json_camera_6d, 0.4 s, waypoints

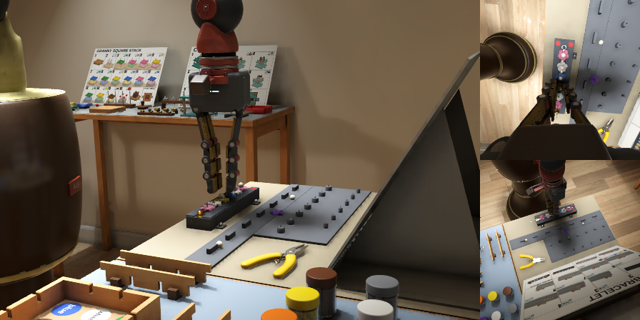R -29 33 947, 2 98 21, 96 3 -28, 15. Camera 287, -2 -98 -21
{"arm": {"position": [-0.029, 0.033, 0.947], "rotation": [0.282, -0.205, 0.937, 0.959, 0.035, -0.281], "gripper": 0.015}}

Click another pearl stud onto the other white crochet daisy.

{"arm": {"position": [-0.008, 0.024, 0.955], "rotation": [0.648, -0.172, 0.742, 0.761, 0.116, -0.638], "gripper": 0.015}}
